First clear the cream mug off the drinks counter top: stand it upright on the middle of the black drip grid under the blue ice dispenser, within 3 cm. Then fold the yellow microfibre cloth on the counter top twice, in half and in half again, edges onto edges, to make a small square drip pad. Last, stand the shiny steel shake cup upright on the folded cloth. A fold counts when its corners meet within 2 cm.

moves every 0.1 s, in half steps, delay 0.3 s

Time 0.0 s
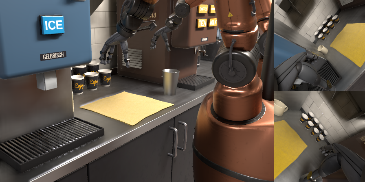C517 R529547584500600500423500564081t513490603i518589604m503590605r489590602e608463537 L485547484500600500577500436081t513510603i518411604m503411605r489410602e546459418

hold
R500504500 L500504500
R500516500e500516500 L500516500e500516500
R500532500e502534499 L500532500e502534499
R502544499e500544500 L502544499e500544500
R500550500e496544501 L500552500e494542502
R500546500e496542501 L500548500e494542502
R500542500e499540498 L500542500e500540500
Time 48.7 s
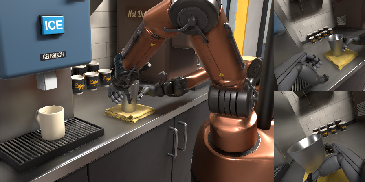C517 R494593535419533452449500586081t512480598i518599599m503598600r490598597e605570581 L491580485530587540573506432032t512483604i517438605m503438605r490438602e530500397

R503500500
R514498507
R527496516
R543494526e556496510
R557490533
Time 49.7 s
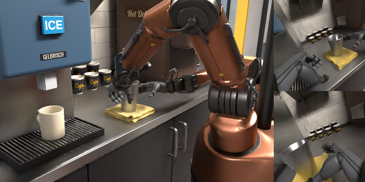C517 R510591544419533452450501586081t513480598i518598599m503599600r490599597e625566584 L491580485530587540573506432032t512483604i517438605m503438605r490438602e530500397

R545456525
R531468518
R518480511
R508488506
hold
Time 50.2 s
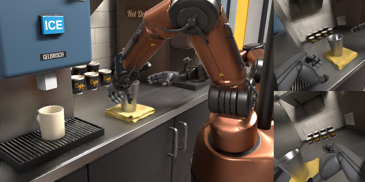C517 R523580552419533452450501586081t513480598i518598599m503599600r490599597e642553581 L491580485530587540573506432032t512483604i517438605m503438605r490438602e530500397

hold
hold
hold
hold
hold
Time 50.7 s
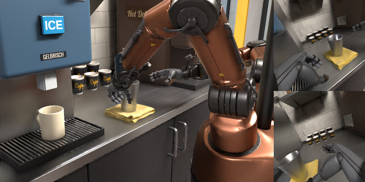C517 R525578553419533452449501586081t513480598i518598599m503599600r490599597e645549580 L491580485530587540573506432032t512483604i517438605m503438605r490438602e530500397

hold
hold
hold
hold
hold
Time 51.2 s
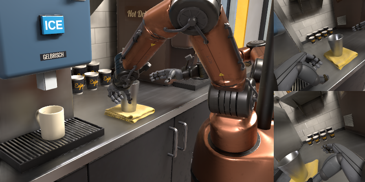C517 R525578553419533452449501586081t513480598i518598599m503599600r490599597e645549580 L491580485530587540573506432032t512483604i517438605m503438605r490438602e530500397

done
